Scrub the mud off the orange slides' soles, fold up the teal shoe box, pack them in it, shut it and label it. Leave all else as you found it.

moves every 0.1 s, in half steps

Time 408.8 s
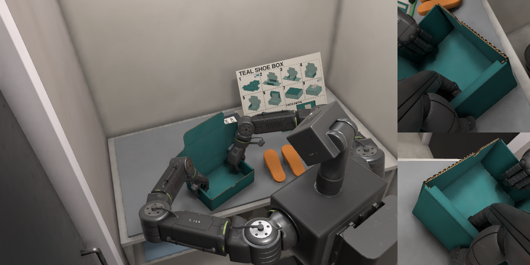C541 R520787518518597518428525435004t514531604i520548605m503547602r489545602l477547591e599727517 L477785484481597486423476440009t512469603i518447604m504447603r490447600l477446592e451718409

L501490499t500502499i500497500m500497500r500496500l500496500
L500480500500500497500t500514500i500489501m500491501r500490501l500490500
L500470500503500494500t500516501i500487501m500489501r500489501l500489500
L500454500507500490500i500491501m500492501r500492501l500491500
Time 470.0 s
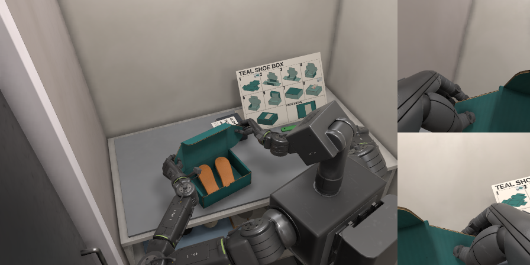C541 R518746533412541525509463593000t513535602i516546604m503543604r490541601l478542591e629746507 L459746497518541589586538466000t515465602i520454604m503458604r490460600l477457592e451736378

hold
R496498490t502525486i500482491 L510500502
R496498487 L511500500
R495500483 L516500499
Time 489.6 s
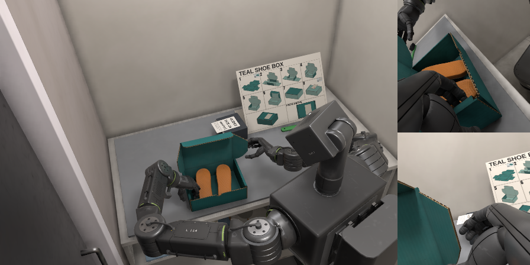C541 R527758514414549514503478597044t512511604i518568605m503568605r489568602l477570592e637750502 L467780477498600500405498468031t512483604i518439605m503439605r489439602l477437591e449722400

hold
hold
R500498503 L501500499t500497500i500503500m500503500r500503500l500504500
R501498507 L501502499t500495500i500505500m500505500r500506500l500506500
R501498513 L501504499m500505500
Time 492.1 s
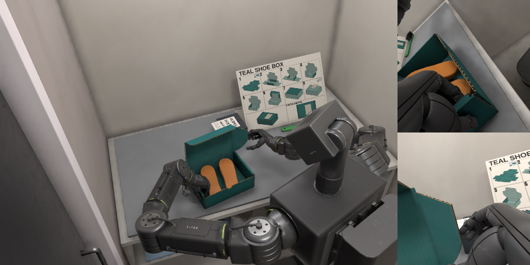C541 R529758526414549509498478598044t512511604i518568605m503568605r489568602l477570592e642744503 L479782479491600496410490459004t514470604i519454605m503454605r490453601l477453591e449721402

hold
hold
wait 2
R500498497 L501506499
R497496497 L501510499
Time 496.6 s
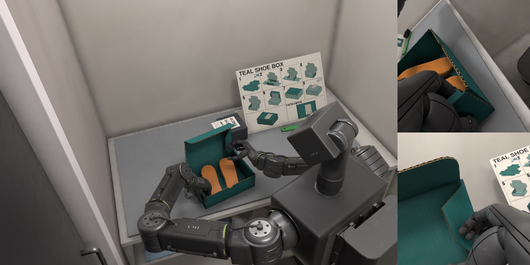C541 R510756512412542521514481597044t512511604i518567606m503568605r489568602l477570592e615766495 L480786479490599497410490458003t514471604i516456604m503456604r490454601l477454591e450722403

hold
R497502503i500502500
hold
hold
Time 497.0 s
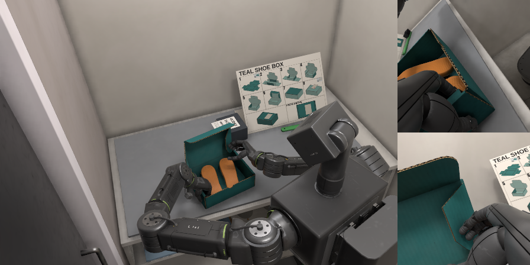C541 R510756512412542521514481597044t512511604i518568605m503568605r489568602l477570592e615766495 L480786479490599497410490458003t514471604i516456604m503456604r490454601l477454591e450722403

hold
R496500501e496510490
R493500504
R488502505e488518481
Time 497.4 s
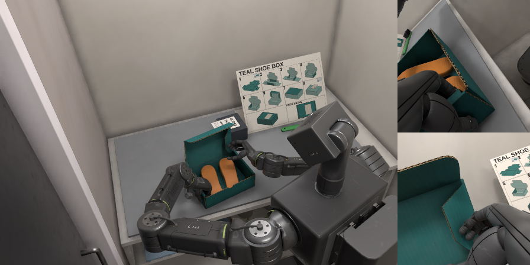C541 R510756512412542521514481597044t512511604i517568605m503568605r489568602l477570592e615767494 L480786479490599497410490458003t514471604i516456604m503456604r490454601l477454591e450722403

R487502507
R488502505
R491500505
hold
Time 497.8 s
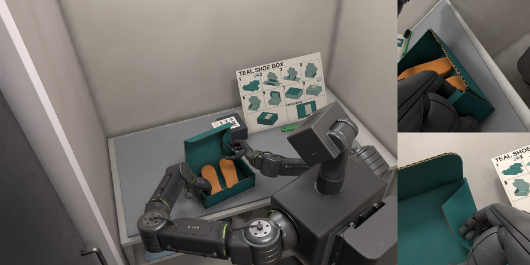C541 R508756513412542521514481597044t512511604i518568605m503568605r489568602l477570592e613768492 L480786479490599497410490458003t514471604i516456604m503456604r490454601l477454591e450722403

R496500501
Ri501500500
Ri501500500
R499500501i500499500
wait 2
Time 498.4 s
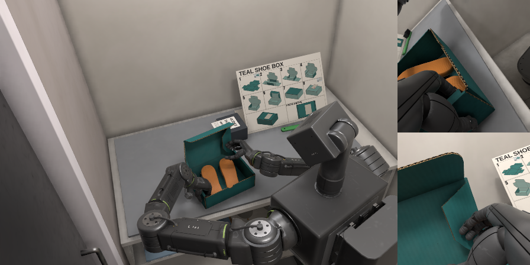C541 R508756513412542521514481597044t512511604i517567605m503568605r489568602l477570592e613769492 L480786479490599497410490458003t514471604i516456604m503456604r490454601l477454591e450722403

hold
Ri500501500
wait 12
R504500499
R509498495
R514498492i501501500e510510488
R517498492
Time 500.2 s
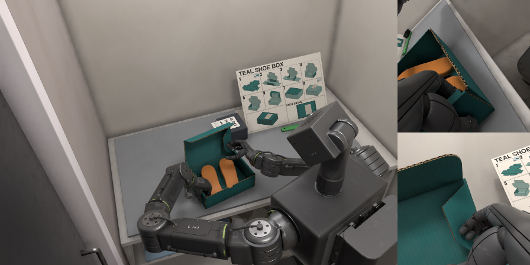C541 R509756512412542521514481597044t512511604i518567605m503568605r489568602l477570592e614769491 L480786479490599497410490458003t514471604i516456604m503456604r490454601l477454591e450722403

R520498492e516516479
R524496497
R530498500
R535498506
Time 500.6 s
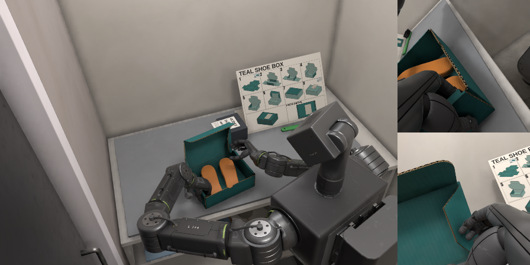C541 R513756511412542521514481597044t512511604i518568605m503568605r489568602l477570592e617771489 L480786479490599497410490458003t514471604i516456604m503456604r490454601l477454591e450722403

R542498510i500501501
R543498512
R542498513i499500500
R538498511
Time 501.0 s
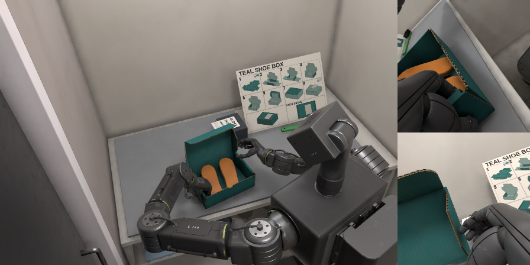C541 R520755513412542520514481597045t512511604i518569606m503568605r489568602l477570592e625769489 L480786479490599497410490458003t514471604i516456604m503456604r490454601l477454591e450722403

R525498507i500499499
hold
hold
hold
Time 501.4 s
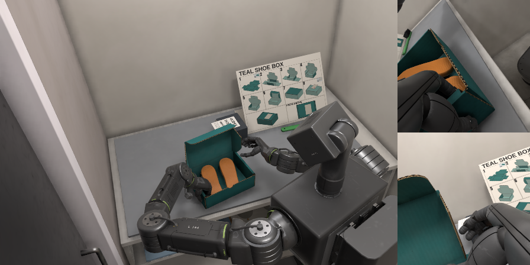C541 R523755514412542520514481597044t512511604i518568605m503568605r489568602l477570592e629768489 L480786479490599497410490458003t514471604i516456604m503456604r490454601l477454591e450722403

hold
R503500500503494497500t500505500i500495500m500495500r500495500l500497500
R506498497505488493500
R513498496507482490500t500501500i500498500m500498500l500497500
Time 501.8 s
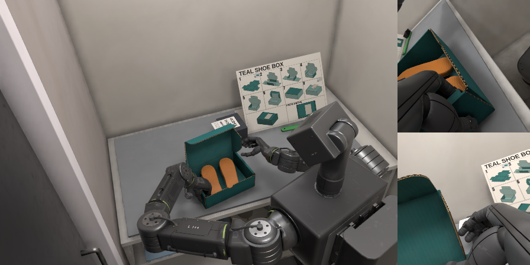C541 R524755514412544518510480597036t513515604i518564605m503563605r489564602l477567592e630767490 L480786479490599497410490458003t514471604i516456604m503456604r490454601l477454591e450722403

R516498494510478488500t501508499i500496500m500498499l500497500
R519498494513472485500t500501500i500499500m500499500l500500499
R519498494516468482500t500505500i500497500m500498500l500499500
R520498492518466481500t500498500i500501500m500500501
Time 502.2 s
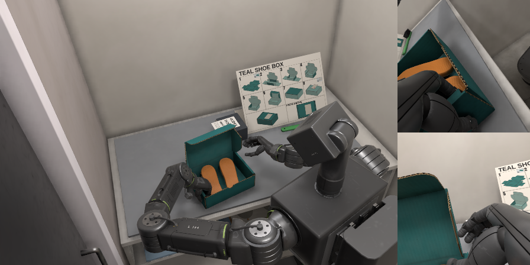C541 R527755512414550508492472596031t513519604i518561605m503562605r489563602l477566592e638760494 L480786479490599497410490458003t514471604i516456604m503456604r490454601l477454591e450722403

R522498491519464480500l500499500
R523498490519462480500i500501500
R520498489518460478500
R517498489518460478500m500500499
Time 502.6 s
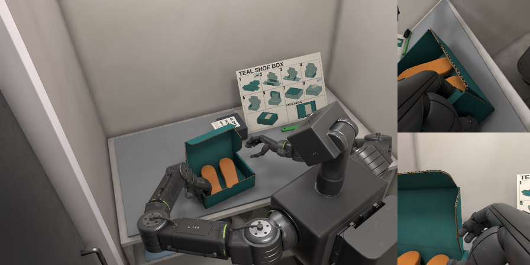C541 R530755510420560496468464588034t513516604i518563605m503563606r489563602l477565592e646749498 L480786479490599497410490458003t514471604i516456604m503456604r490454601l477454591e450722403

R514496492518462478500
R512496492518462478500
R509496492519464480500
R505496493518464481500
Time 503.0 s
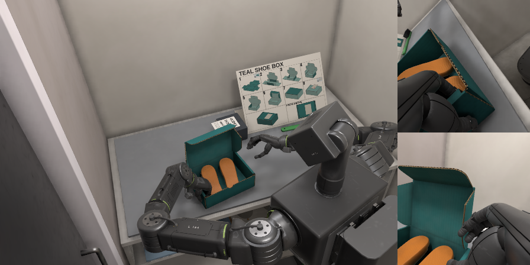C541 R533755508430570487446460574034t513516604i518563605m503563605r489563602l477565592e651738501 L480786479490599497410490458003t514471604i516456604m503456604r490454601l477454591e450722403

R502498493516466482500
R499498493516466482500
R497500494516468482500
R496500493516468482500
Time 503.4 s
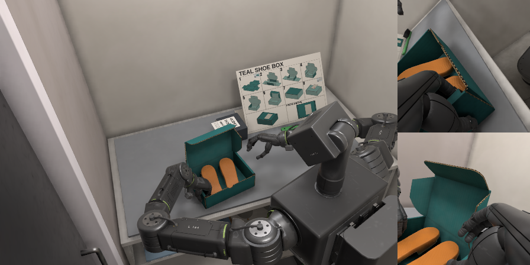C541 R533755507441578482429460558034t513516604i518563605m503563605r489563602l477565592e651731504 L480786479490599497410490458003t514471604i516456604m503456604r490454601l477454591e450722403

R496502493515466481500
R496500493515466481500e484456521
R497500494518466481500
R496502493518466481500
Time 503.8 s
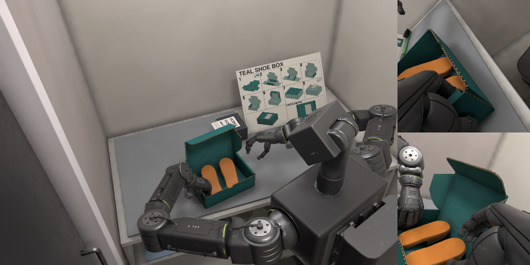C541 R533755506454586479416464540034t513516604i518563605m503563605r489563602l477565592e648724507 L480786479490599497410490458003t514471604i516456604m503456604r490454601l477454591e450722403

R496504493518466481500
R495504491516466482500
R495504491516466482500
R493506493516468482500
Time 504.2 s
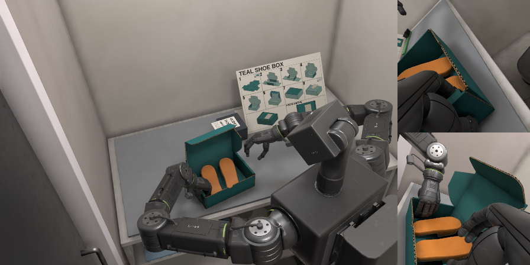C541 R533756505467592480406470520034t513516604i518563605m503563605r489563602l477565592e644720510 L480786479490599497410490458003t514471604i516456604m503456604r490454601l477454591e450722403

R493506493516468482500
R492506494516468482500
R493508493515468481500
R492508494516470482500
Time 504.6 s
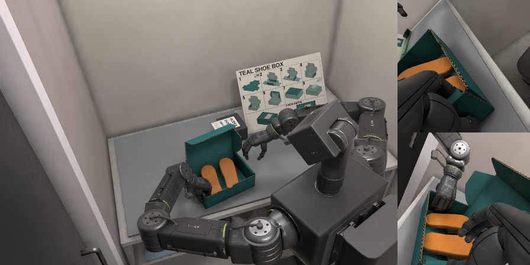C541 R532758504480597484402480500034t513516604i518563605m503563605r489563602l477565592e639719513 L480786479490599497410490458003t514471604i516456604m503456604r490454601l477454591e450722403

R492510494516470482500
R493510495515472484500
R495510494515472484500
R493512495513474485500
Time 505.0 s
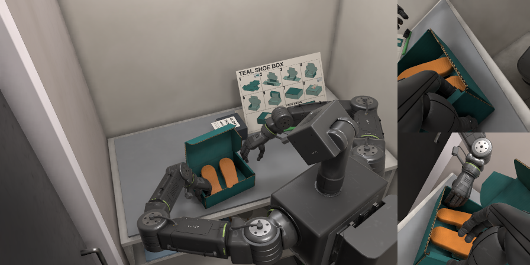C541 R531760503491599490402490482034t513516604i518563605m503563605r489563602l477565592e633719515 L480786479490599497410490458003t514471604i516456604m503456604r490454601l477454591e450722403

R490512495513474485500
R490516498513474485500e457492512
R489520500513474485500
R487528501513474485500
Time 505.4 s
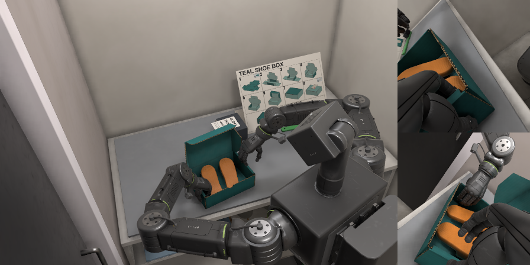C541 R530763503501600497406500467034t513516604i518563605m503563605r489563602l477565592e626718517 L480786479490599497410490458003t514471604i516456604m503456604r490454601l477454591e450722403

R484534501512474486500
R487538501510478488500
R490542501509484492500
R493548498506492495500
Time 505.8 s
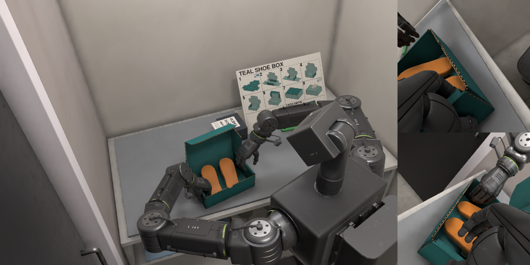C541 R528769503507600503410508456034t513516604i518563605m503563605r489563602l477565592e619719518 L480786479490599497410490458003t514471604i516456604m503456604r490454601l477454591e450722403

R496552498503496497500
R497552497
R500548500
R500534500
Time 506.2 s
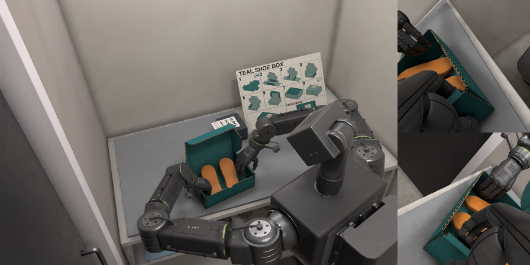C541 R528777503508600504411509455034t513516604i518563605m503563605r489563602l477565592e618723518 L480786479490599497410490458003t514471604i516456604m503456604r490454601l477454591e450722403

hold
hold
hold
hold
R500508500t500502500i500498500m500498500r500497500l500497500 Lt503473488i500513494m501506498r500501500l500501500
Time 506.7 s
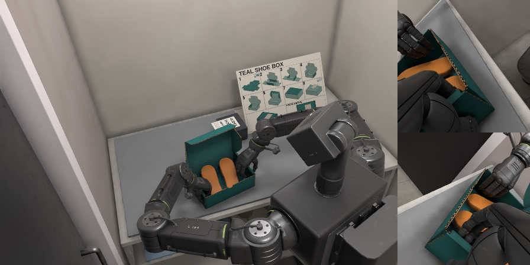C541 R528779503508600504411509455034t513516604i518562605m503563605r489563602l477565592e618724518 L480786479490599497410490458003t514471604i516456604m503456604r490454601l477454591e450722403

R501514499t500504500i500496500m500496500r500495500l500495500 Lt501490497i500505498m500502499
R501520499i500496500m500496500r500495500l500495500 L497516497t500501500i501500500m500499500r500499500l500499500
R501522499t500503500i500496500m500496500r500495500l500495500 Lt500501500i501499500m500499500r500498500l500498500
R501522499t500503500i500496500m500496500r500495500l500495500 Lt500501500i500498500m500498500r500497500l500497500
